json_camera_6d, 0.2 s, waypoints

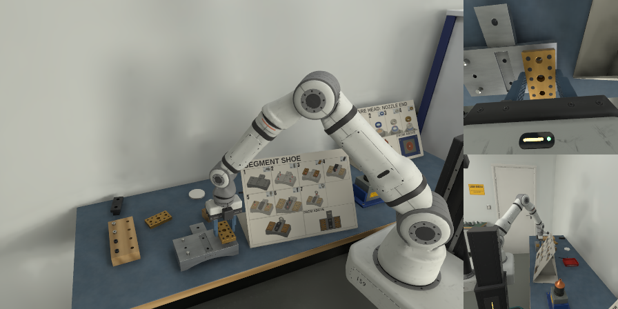R -26 255 1068, 0 88 47, 93 -18 33, 50. Base. Camera 806, 0 -88 -47
{"arm": {"position": [-0.026, 0.255, 1.068], "rotation": [-0.375, -0.440, 0.816, 0.927, -0.176, 0.332], "gripper": 0.050}, "base": [0.000, 0.000, 0.000]}

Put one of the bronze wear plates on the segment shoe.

{"arm": {"position": [-0.026, 0.259, 1.070], "rotation": [-0.375, -0.441, 0.815, 0.927, -0.175, 0.332], "gripper": 0.040}, "base": [0.000, 0.000, 0.000]}
